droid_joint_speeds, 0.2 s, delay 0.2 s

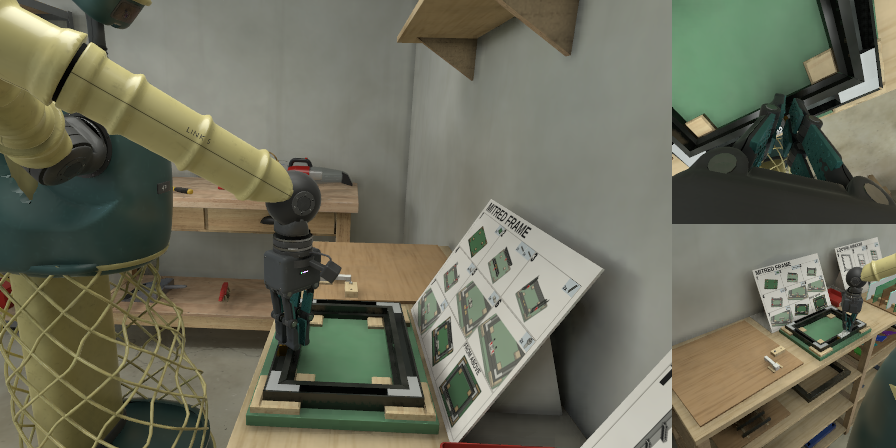R joints 137 56 22 111 -74 -59 -107, 657 -429 931, 0 0 -100, -60 -80 0, 9. Torso joints 653. Camera 814 -1078 1294, -13 96 -25, 99 14 3

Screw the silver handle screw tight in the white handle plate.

[0.09, -0.05, -0.14, 0.02, 0.06, 0.08, 0.83, 0.94, 0.000]
